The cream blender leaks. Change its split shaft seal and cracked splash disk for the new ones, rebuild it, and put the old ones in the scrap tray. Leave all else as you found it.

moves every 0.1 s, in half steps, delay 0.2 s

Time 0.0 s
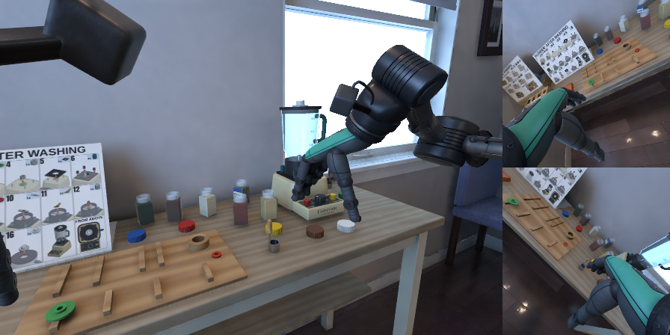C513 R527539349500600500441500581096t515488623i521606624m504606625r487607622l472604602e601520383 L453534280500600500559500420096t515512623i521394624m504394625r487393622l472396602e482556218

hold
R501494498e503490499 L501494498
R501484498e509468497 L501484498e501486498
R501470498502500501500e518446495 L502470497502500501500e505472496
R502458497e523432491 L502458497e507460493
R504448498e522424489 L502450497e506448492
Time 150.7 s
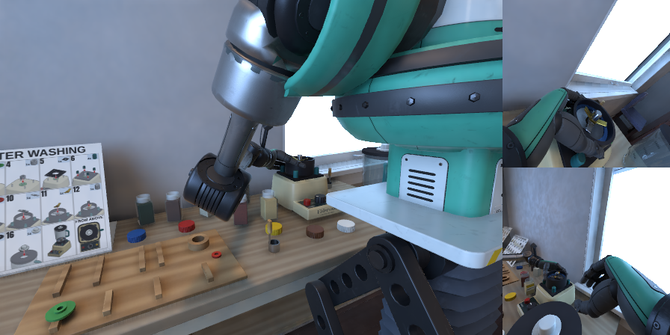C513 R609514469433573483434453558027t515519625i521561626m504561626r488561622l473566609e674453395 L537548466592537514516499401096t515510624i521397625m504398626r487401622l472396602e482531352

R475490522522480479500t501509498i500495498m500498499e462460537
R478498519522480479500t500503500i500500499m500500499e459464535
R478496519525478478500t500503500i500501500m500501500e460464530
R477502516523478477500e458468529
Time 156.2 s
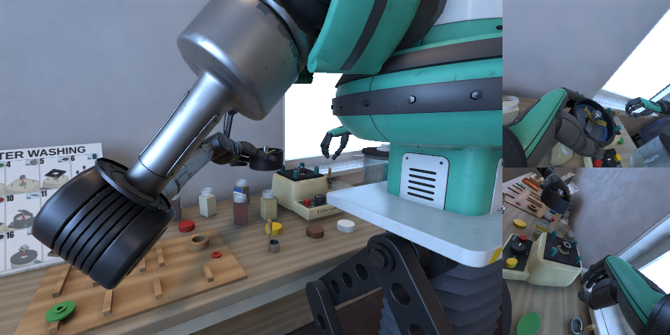C513 R573546486474596502404474506010t515535624i521559625m504560625r488560622l473562609e633453429 L500534427582535545548500412096t515509624i521397625m504398626r487401622l472396602e460523302

L433508439500482500500
L432510444498480499500
L431512445498478499500
L429516444501478498500
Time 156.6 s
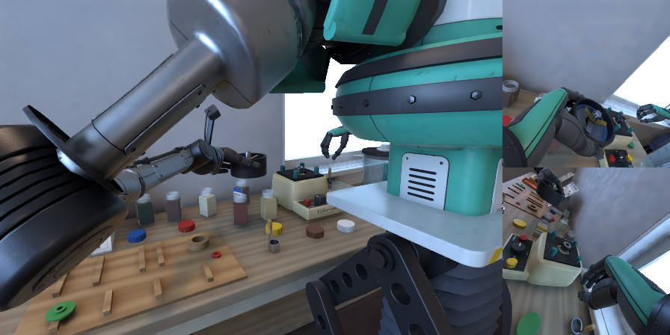C513 R573546486474596502404474506010t515535624i521559625m504560625r488560622l473562609e633453429 L488536417576535554558500418096t515509624i521397625m504398626r487401622l472396602e457512287

L428520443500478500500e468404461
L426524445500478500500e467398475
L428524446500478500500e483422476
L431520445500480500500e503450471
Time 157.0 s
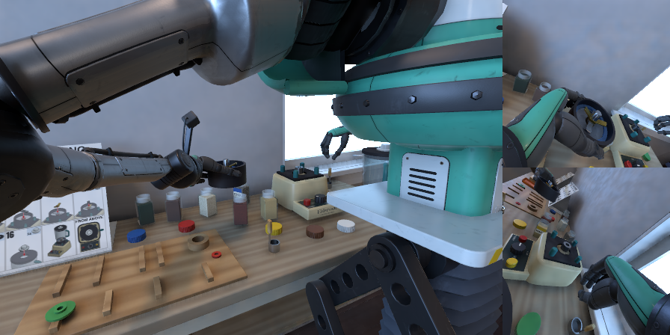C513 R573546486474596502404474506010t515535624i521559625m504560625r488560622l473562609e633453429 L474540406567535565570500429096t515509624i521397625m504398626r487401622l472396602e454496277

L428520446500478500500e521476463
L426516449502478501500e532490461
L425518446500478500500e537502460
L426520445500478500500e546514459
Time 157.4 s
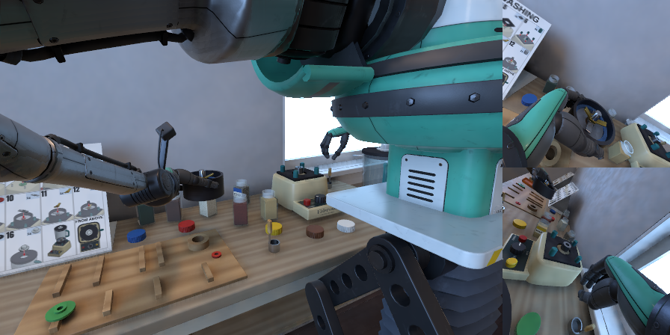C513 R573546486474596502404474506010t515535624i521559625m504560625r488560622l473562609e633453429 L460543395557535574579500439096t515509624i521397625m504398626r487401622l472396602e457489271

L431530445500474500500e557534459
L436528451500472500500
L443544456500478500500
L450558460
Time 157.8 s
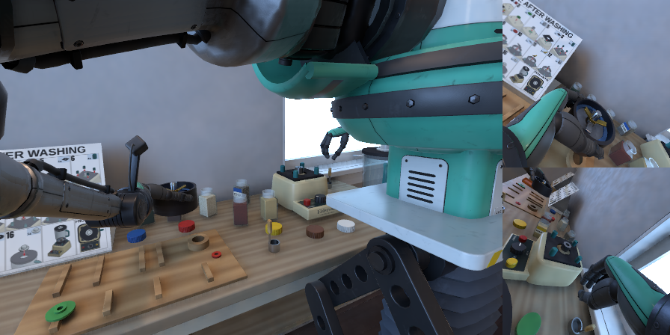C513 R573546486474596502404474506010t515535624i521559625m504560625r488560622l473562609e633452428 L445549385543535583589500454096t515509624i521397625m504398626r488401622l472396602e467494263

L458566469500496500500
L467564477500496500500
L476554486500496500500
L484544489t503455501m500517500
